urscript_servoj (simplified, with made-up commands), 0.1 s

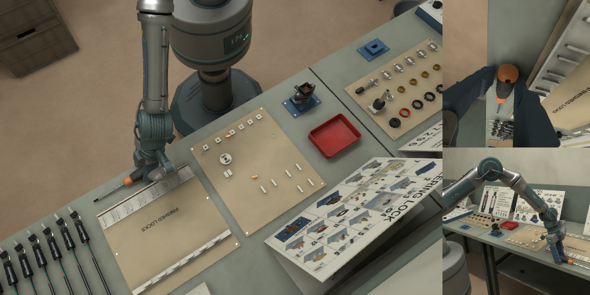R joints 57 52 88 -30 30 72, 344 -604 12, -9 -33 -94, 97 -25 0, 40. Torso joints 165. Camera 792 -682 964, -33 28 -90, 72 69 -5
servoj([0.9991, 0.9041, 1.5280, -0.5265, 0.5271, 1.2616])
rq_move(142)
set_torso([0.165])

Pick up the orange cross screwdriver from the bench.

rq_move(255)
